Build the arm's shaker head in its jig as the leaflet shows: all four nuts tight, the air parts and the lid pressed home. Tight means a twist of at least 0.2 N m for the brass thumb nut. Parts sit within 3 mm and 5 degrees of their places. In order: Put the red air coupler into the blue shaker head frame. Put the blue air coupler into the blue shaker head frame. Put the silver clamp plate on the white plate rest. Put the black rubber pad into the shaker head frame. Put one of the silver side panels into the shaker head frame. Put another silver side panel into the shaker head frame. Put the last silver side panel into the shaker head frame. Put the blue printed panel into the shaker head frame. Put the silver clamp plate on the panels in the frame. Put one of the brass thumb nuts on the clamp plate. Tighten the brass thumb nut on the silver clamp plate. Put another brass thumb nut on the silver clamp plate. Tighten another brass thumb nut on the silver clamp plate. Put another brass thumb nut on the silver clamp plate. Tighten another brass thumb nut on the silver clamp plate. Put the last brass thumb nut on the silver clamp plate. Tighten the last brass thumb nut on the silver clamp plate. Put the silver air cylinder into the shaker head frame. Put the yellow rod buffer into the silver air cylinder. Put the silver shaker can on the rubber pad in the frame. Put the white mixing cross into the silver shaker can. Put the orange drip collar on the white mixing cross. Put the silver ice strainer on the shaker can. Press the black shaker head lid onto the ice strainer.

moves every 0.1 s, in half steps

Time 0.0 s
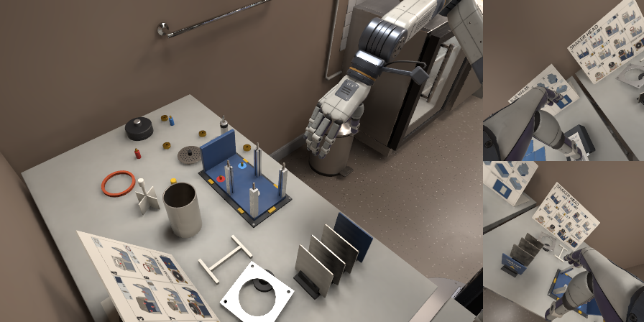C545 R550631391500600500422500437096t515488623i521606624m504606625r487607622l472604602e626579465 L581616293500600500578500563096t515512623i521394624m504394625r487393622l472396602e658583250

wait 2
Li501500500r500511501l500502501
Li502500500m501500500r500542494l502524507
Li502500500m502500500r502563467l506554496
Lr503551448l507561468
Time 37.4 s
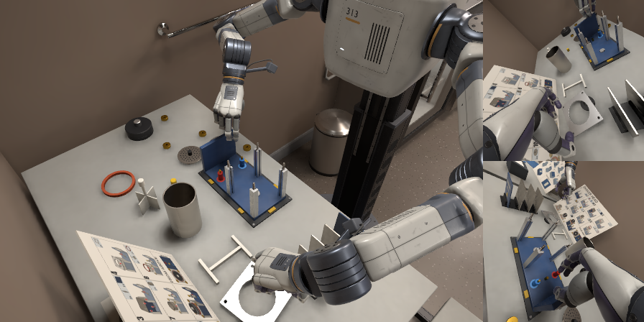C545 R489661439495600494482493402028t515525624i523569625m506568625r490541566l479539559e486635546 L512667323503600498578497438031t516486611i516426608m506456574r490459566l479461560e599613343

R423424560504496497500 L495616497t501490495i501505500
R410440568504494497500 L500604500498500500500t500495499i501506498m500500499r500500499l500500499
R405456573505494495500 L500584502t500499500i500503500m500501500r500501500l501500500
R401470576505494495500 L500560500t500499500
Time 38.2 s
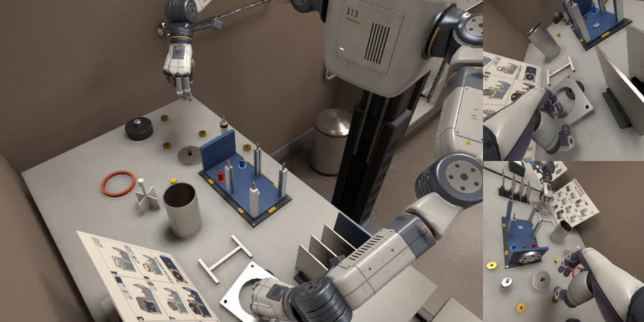C545 R455645465500600499488499401028t515525624i523569625m506568625r490541566l479539559e488594565 L512693323503600498578497438017t517476606i517432607m506457575r490460566l479461560e592624350

R468500524502498500500
R486502513
R495500505
hold
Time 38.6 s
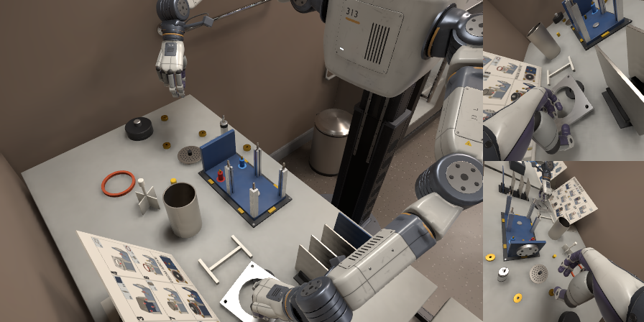C545 R451645469500600500489500401028t515525624i523569625m506568625r490541566l479539559e488591565 L512694323503600498578497438017t517475607i517430607m506456575r490460566l479461560e592624350

hold
L500514500
L500528500
L500532500
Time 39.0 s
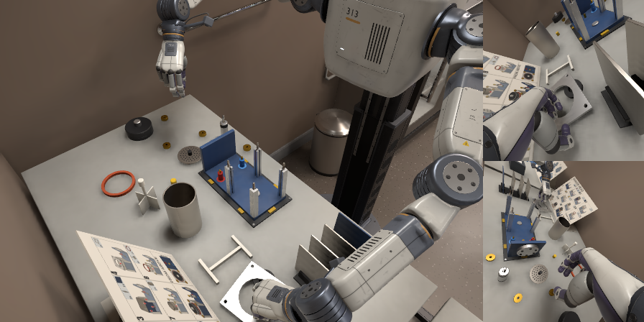C545 R451645469500600500489500401028t515525624i523569625m506568625r490541566l479539559e488591565 L512696323503600498578497437017t517475607i517430607m506456575r490460566l479461560e590625351

L500524500
L500514500
hold
hold
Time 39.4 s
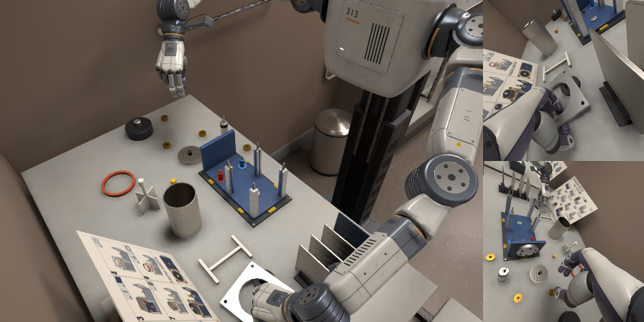C545 R451645469500600500489500401028t515525624i523569625m506568625r490541566l479539559e488591565 L512699323503600498578497438017t517475607i517430607m506456575r490460566l479461560e588626352

hold
Lt501495500i500505501
hold
Li501505500
Li501506500
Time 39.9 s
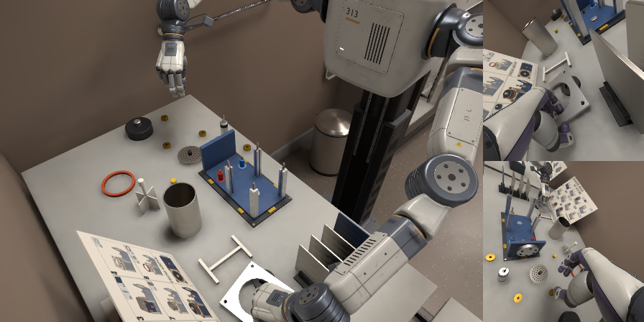C545 R451645469500600500489500401028t515525624i523569625m506568625r490541566l479539559e488591565 L512699323503600498578497438011t517471607i517434608m506456575r490460566l479461560e588626352

Li501506500
Lt500503500i501505500
Lt500501499i500501499
Lt501491496i502509495m500500498r500500498l500500499
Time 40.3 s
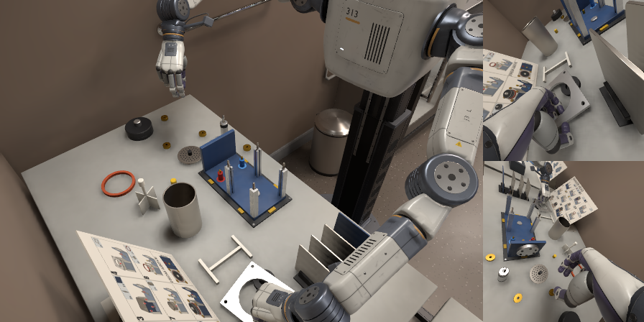C545 R451645469500600500489500401028t515525624i523569625m506568625r490541566l479539559e488591565 L512699323503600498578497438010t517472607i519440608m506456575r490460566l479461560e588626352

Lt502481491i503517489m500500497r500500497l500500497
Lt503476488i505521485m500500497
Lt502477487i504522484m500500497r500500497l501500497
Lt503476486i505524483m500500497r500500497l501499497
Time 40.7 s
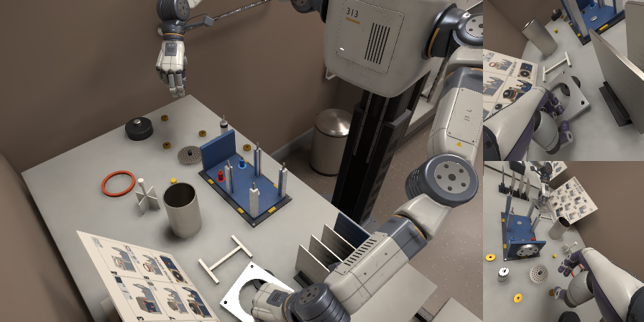C545 R451645469500600500489500401028t515525624i523569625m506568625r490541566l479539559e488591565 L512699323503600498578497437007t517469606i518440608m506456572r491460564l479461557e588626352

Lm500500497
Lt503476485m500500497r499500497l500500498
Lm500500497r499500497l500500498
hold
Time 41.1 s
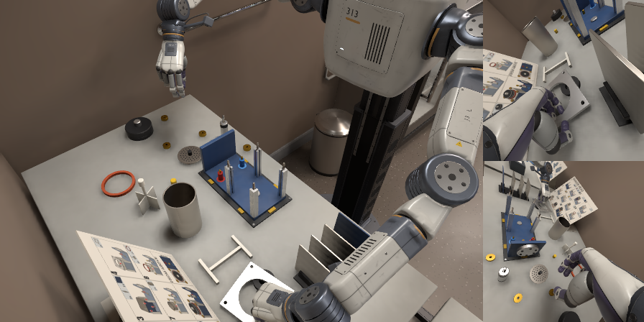C545 R451645469500600500489500401028t515525624i523569625m506568625r490541566l479539559e488591565 L512699323503600498578497437006t517469607i518440609m506456567r490460560l479460554e588626352

Lm500500497r500499497l500499498
hold
hold
Li505525481m500500498l501502502
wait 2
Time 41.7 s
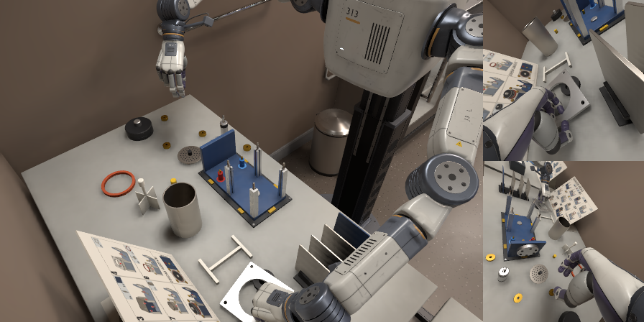C545 R451645469500600500489500401028t515525624i523569625m506568625r490541566l479539559e488591565 L512699323503600498578497437006t518469607i519440609m506456564r490459557l479461553e588626352

Ll501501501
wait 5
L500494500503500504500
L500486500505500505500
L502478498505500507500
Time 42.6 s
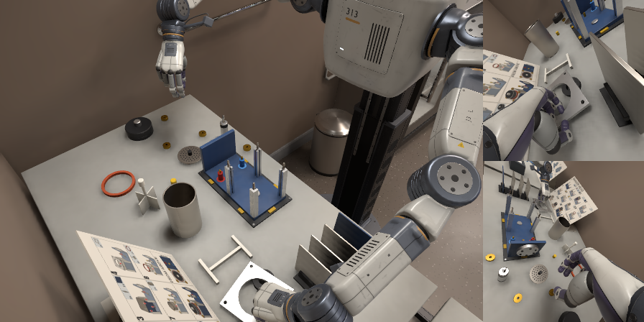C545 R451645469500600500489500401028t515525624i523569625m506568625r490541566l479539559e488591565 L512698323501600500578499437006t518468607i519439610m506456563r490459557l479462554e589626352

R500500500 L500474498506500509500
L502474500506500509500
L502478500508500509500
L502486498
